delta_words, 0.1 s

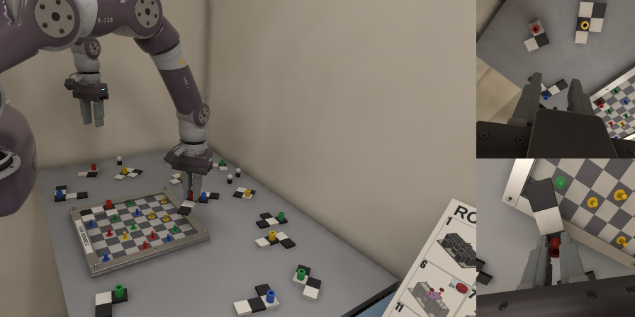R -93 440 787, 0 100 0, -96 0 28, 16. L -434 331 1017, 0 100 0, 93 0 -36, 36. Base. Camera 533, 3 39 92, 100 -7 0

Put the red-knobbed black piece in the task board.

R left 6 near 6 cw 9 close 15 L right 0 B500500500
